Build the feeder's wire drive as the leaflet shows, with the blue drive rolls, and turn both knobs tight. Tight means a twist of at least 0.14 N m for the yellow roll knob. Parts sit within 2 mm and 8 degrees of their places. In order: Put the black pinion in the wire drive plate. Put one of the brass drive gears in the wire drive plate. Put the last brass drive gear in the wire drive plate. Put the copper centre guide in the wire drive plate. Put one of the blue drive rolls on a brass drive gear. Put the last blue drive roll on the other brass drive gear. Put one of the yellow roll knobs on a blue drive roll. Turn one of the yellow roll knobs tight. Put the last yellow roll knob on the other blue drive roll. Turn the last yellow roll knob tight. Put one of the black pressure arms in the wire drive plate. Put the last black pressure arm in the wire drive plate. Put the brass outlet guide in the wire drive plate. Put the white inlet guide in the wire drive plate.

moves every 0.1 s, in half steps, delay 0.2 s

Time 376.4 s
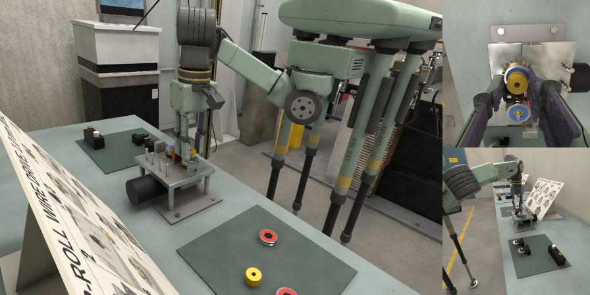C525 R488566387500600501424500435030e490516476

R500500500500402500500
R500500500500390500500
R500500500500390500500
R500502500500392500500e495514496
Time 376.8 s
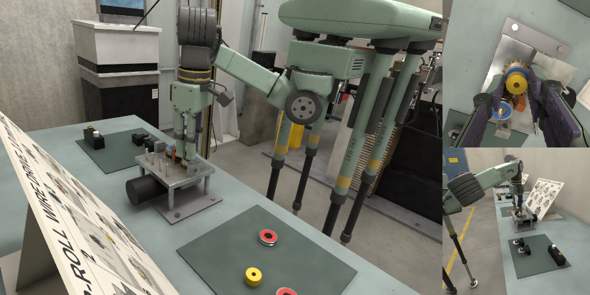C525 R488566387500600500470500405030e487521475

R500502500500388500500e498504499
R500500500502390501500e502494501
R500500500500414500500e503492502
R500500500500460500500
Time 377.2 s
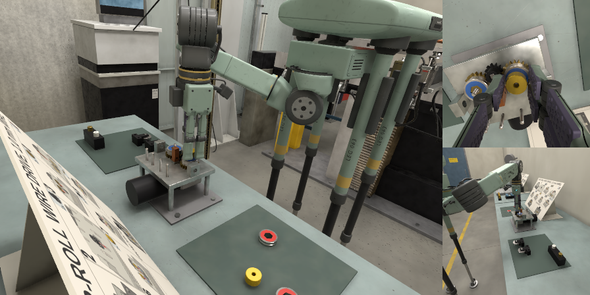C525 R488566387500600500550500414030e485526475

hold
hold
R500500500500500500482
hold
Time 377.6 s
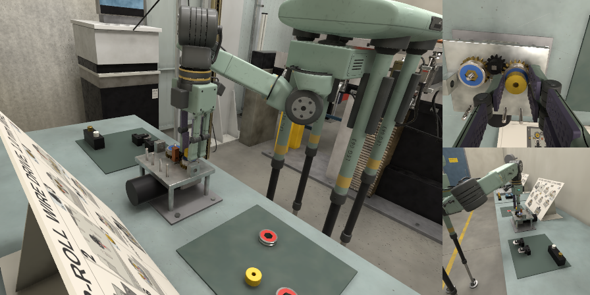C525 R488566387499600500573500431030e486526475

hold
hold
hold
hold
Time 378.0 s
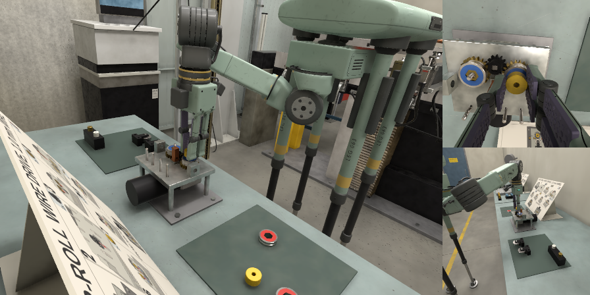C525 R488566387499600500573500431025e486526475

R501500498500526500500
R501500498500570500500
R500500500500600500500
R500500500500610500500
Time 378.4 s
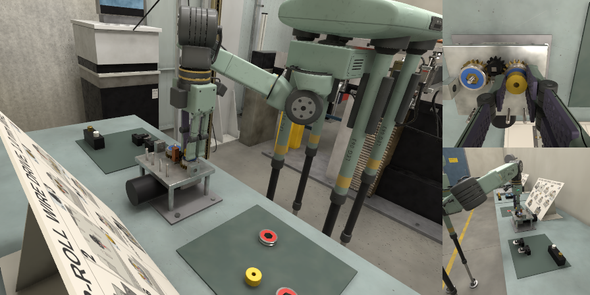C525 R488566387499600500561500421024e486525475

R500500500500608500500e510480503
R500500500500608500500e506488502
R500500500500612500500e500500500
R500500500500612500500e502496501
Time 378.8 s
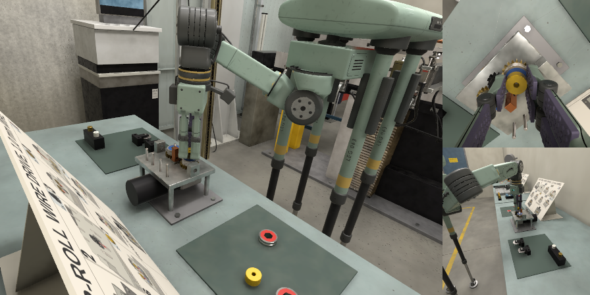C525 R488566387500600500485500401024e489518476

R500500500500584500500e502496501
R502500501500540500500
R502500501500510500500
hold
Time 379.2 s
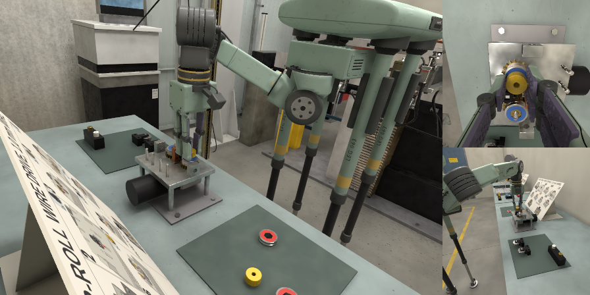C525 R488566387500600500425500434024e489517476

hold
R500500500500500500510
R500500500500500500506
hold
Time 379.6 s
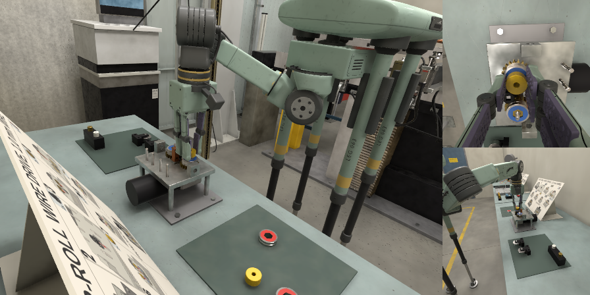C525 R488566387500600500424500435024e489517476

hold
R500500500500474500500
R500500500500430500500
R500500500500398500500
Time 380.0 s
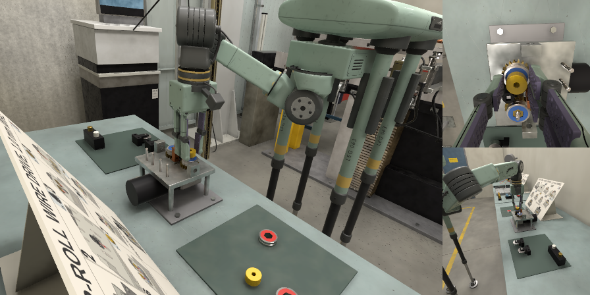C525 R488566387500600500425500434030e489517476

R500500500500388500500
R500500500500390500500e489526494
R500500500502392501500e497506498
R500500500502392501500e500500500
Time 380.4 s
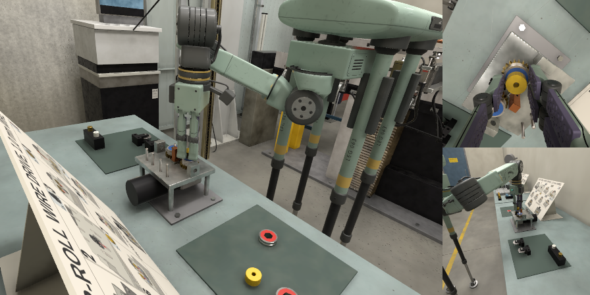C525 R488566387500600500491500400030e486525475

R500500500500388500500e502498501
R500500500500416500500
R500500500500458500500
hold
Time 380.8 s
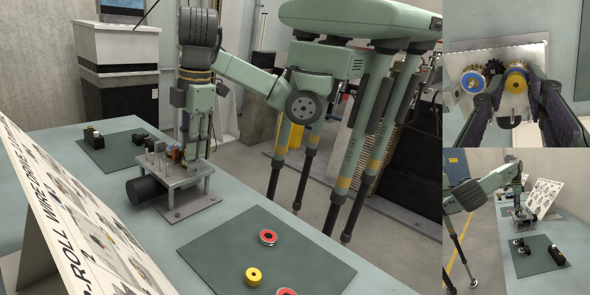C525 R488566387499600500565500424030e485526475

hold
R500500500500502500482
hold
hold
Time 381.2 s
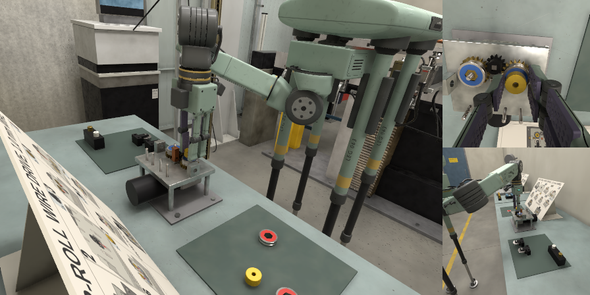C525 R488566387499600500573500431030e485527474

hold
hold
hold
R501500498500524500500
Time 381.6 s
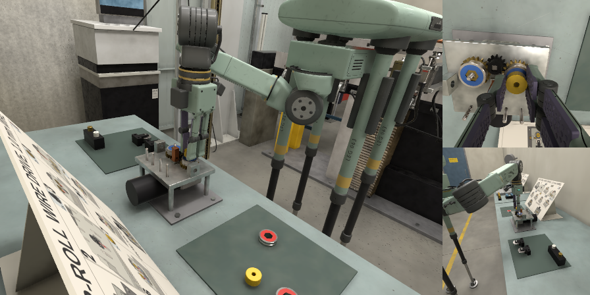C525 R488566387499600500572500431024e485527474

R501500498500568500500
R501500498500600500500e517458508
R500500500500612500500
R500500500500610500500e516466505
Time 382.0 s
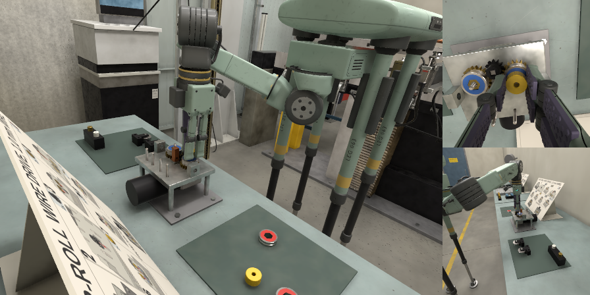C525 R488566387499600500546500411024e486525475

R500500500500610500500e506488502
R500500500500612500500e503494502
R501500498500608500500e502496501
R500500500500584500500
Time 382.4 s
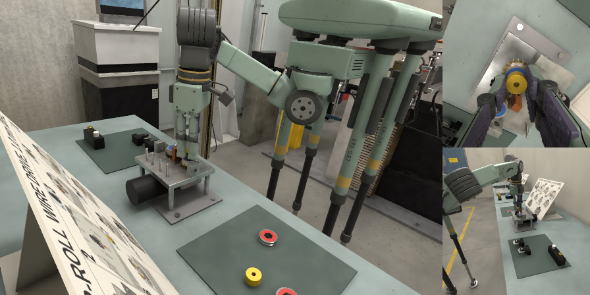C525 R488566387500600500464500407024e489518476

R500500500500540500500
R502500501500512500510
R502500501500500500506
hold
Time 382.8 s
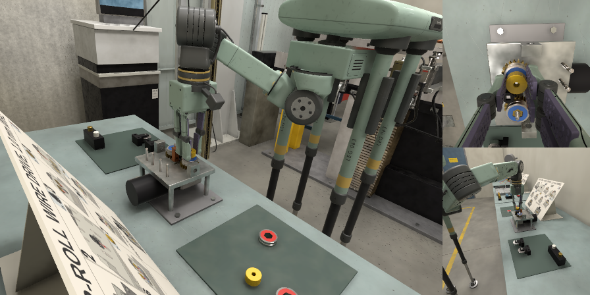C525 R488566387500600500424500435024e490516476

hold
R498500499500476500500
R498500499500430500500
R500500500500400500500
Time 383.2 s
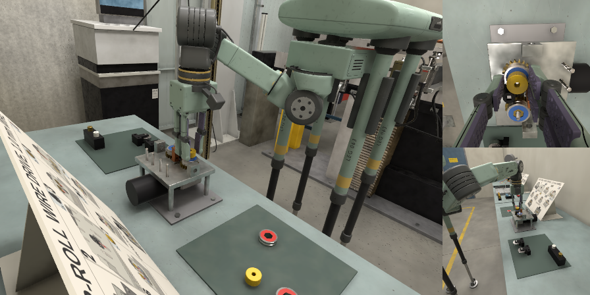C525 R488566387500600500425500433030e490516476

R500500500500390500500
R500500500500390500500
R500502500500390500500e495510496
R500502500502390501500e500500500
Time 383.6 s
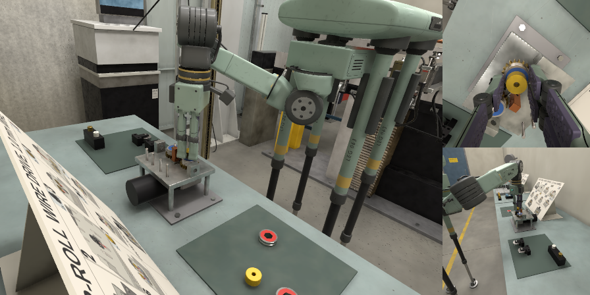C525 R488566387500600500490500400030e486524475

R500500500502390501500e503492500
R501500498500414500500
R500500500500460500500
hold
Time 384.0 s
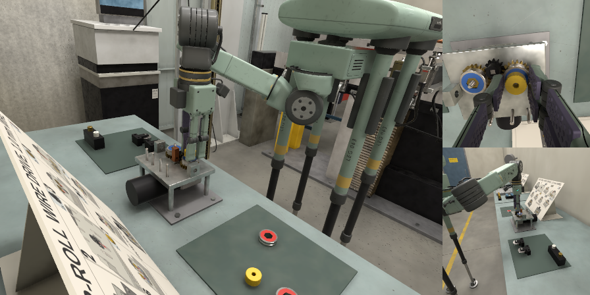C525 R488566387499600500565501424030e486526475

R500500500
R500500500500500500482
hold
hold
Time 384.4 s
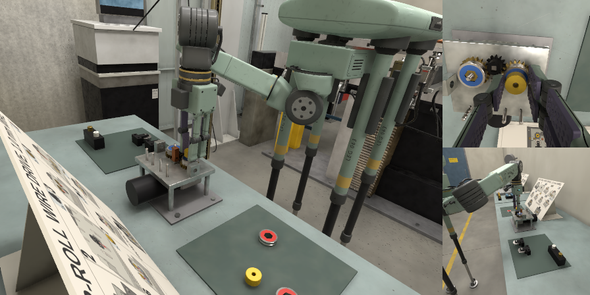C525 R488566387499600500572500431030e485527474

hold
hold
hold
R501500498500526500500e506484502
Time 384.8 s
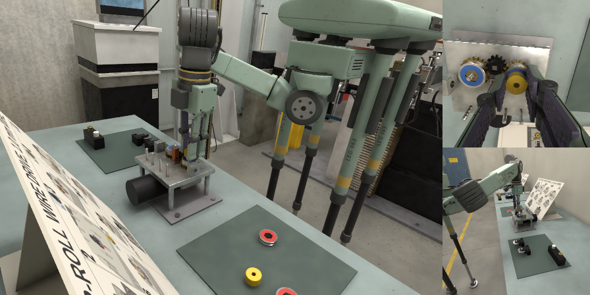C525 R488566387499600500573500431024e485527474

R501500498500570500500
R500500500500600500500
R500500500500610500500
R500500500500610500500e512474504
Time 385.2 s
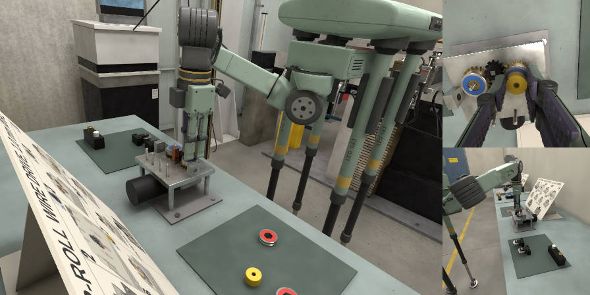C525 R488566387499600500545501411024e486523475

R500500500500612500500e508484503
R500500500500610500500e502498501
R500500500499610502500e502498501
R500500500500584500500e498502499
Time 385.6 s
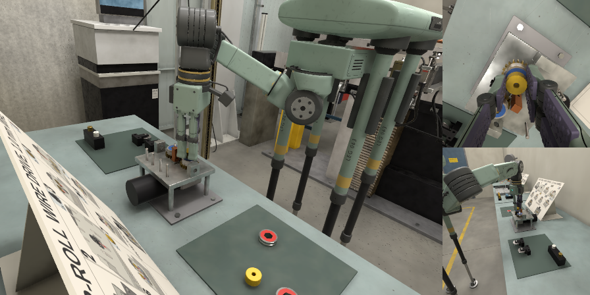C525 R488566387500600501464500407024e489517476

R500500500500540500500
hold
hold
R502500501500500500510
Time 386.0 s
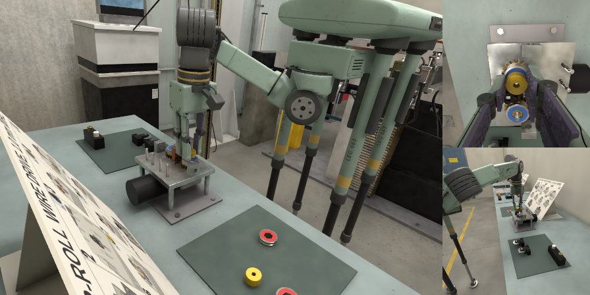C525 R488566387500600500424500435024e489518476

R502500501500500500506
R500498500
hold
R500500500500492500500
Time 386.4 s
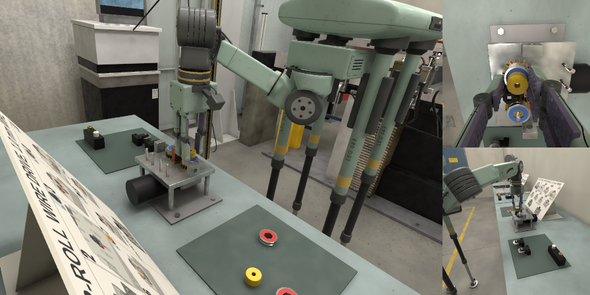C525 R488566387500600500424500435030e489518476

R500500500500454500500
R500500500500412500500
R500502500500396500500
R500500500500390500500
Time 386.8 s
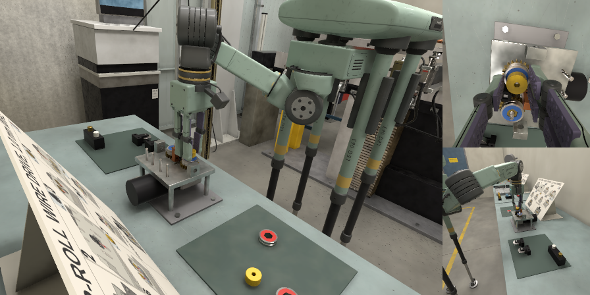C525 R488566387500600500442500419030e488519476

R500500500500392500500e495512496
R500500500500390500500e498504499
R500500500502388501500e503492500
R500500500502396501500e500500497
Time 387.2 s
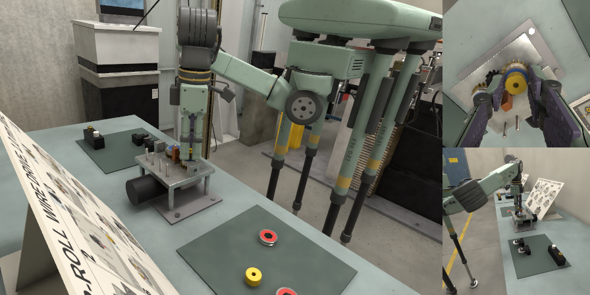C525 R488566387500600500520500402030e485526474

R500500500500436500500
hold
R500500500500496500500
R500500500500500500482
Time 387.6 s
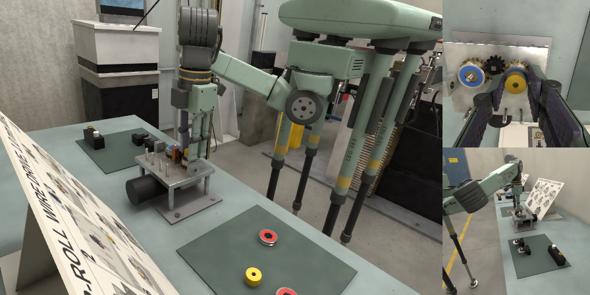C525 R488566387500600499572500431030e485527474

hold
hold
hold
hold
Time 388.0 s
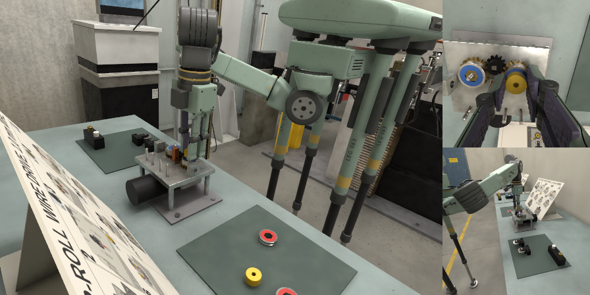C525 R488566387499600500572500431025e485528474

hold
R501500498500508500500
R501500498500546500500
R501500498500588500500
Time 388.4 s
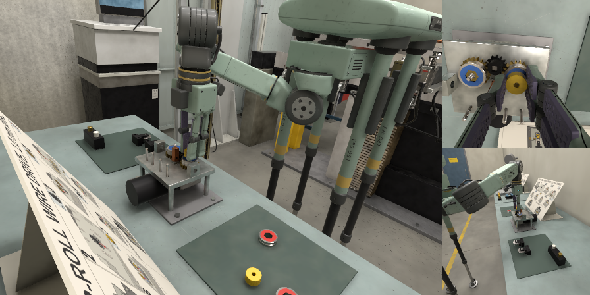C525 R488566387499600500572500430024e485528474

R501500498500608500500e519452508
R500500500500610500500
R500500500500610500500e513472503
R500500500500610500500e506488499
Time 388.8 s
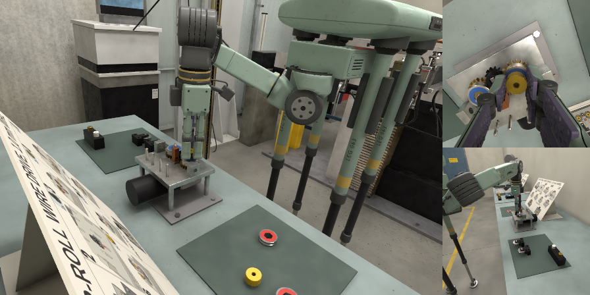C525 R488566387500600500516500401024e487521476

R500500500500612500500e497504498
R500500500500604500500
R500500500500564500500e504492501
R500500500500524500510
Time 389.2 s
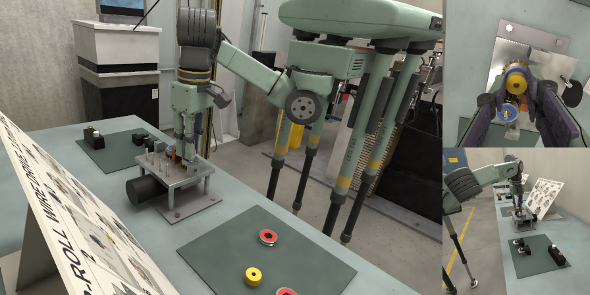C525 R488566387500600500438500422024e489518476

R500500500500504500506
hold
R502498501
R500498500500492500500
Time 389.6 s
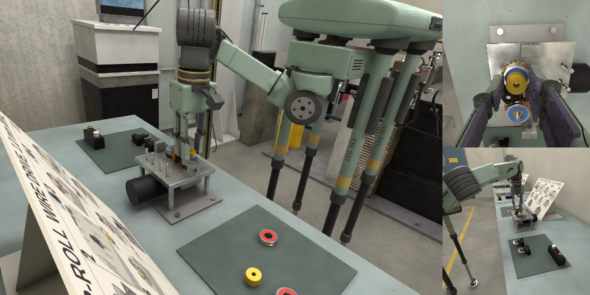C525 R488566387500600500424500435030e489517476

R500500500500454500500
R500502500500412500500
R500502500500392500500
R500500500500390500500
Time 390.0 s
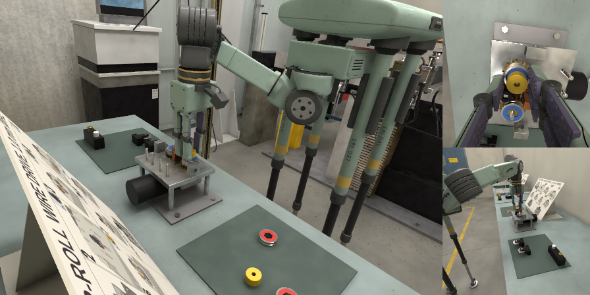C525 R488566387500600500442500419030e489518476

R500500500502388501500e492518494
R498500499502388501500e498504496
R500500500501392498500e500498500
R500502500501398498500e502496501
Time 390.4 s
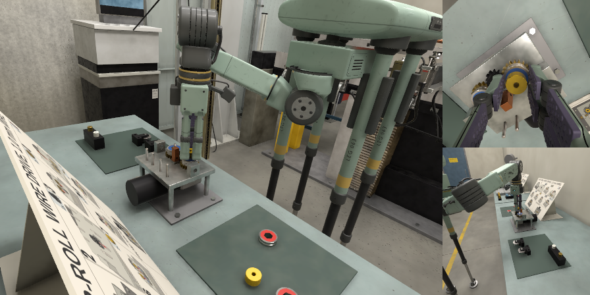C525 R488566387499600500521500402030e485526475

R500500500500436500500
R500500500500476500500
R500500500
R500500500500500500482
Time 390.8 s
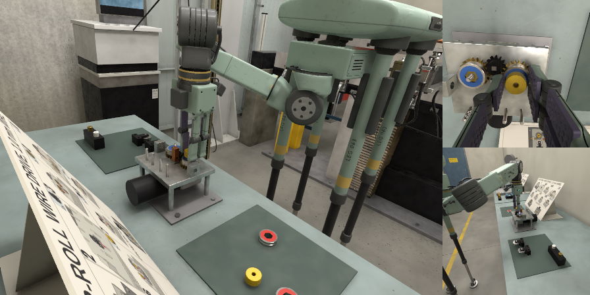C525 R488566387500600500572500431030e485526475

hold
hold
hold
hold
